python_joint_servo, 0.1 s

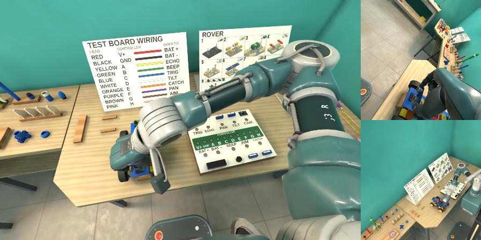R joints 90 30 -96 137 69 -55 21, 293 88 912, 7 -4 -100, 1 100 -4, 23, tips 15 21 125, 14 73 125, 6 45 63, -10 43 56, -22 42 51. Torso joints 640. Base. Head -10 54. Camera 125 -13 1351, 57 -10 -81, -17 -99 0
arm.servo_j([1.562, 0.529, -1.674, 2.391, 1.205, -0.953, 0.373])
arm.gripper.move(0.023)
arm.move_thumb(0.015, 0.021, 0.125)
arm.move_index(0.014, 0.073, 0.125)
arm.move_middle(0.006, 0.045, 0.063)
arm.move_ring(-0.010, 0.043, 0.056)
arm.move_little(-0.022, 0.042, 0.051)
torso.move(0.640)
base.move(0.000, 0.000, 0.000)
head.move(-0.167, 0.950)

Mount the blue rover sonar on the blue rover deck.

arm.servo_j([1.534, 0.521, -1.691, 2.390, 1.158, -0.949, 0.389])
arm.gripper.move(0.008)
arm.move_thumb(0.015, 0.026, 0.123)
arm.move_index(0.015, 0.067, 0.124)
arm.move_middle(0.006, 0.044, 0.065)
arm.move_ring(-0.011, 0.042, 0.057)
arm.move_little(-0.022, 0.041, 0.052)
base.move(0.000, 0.000, -0.001)
head.move(-0.169, 0.949)
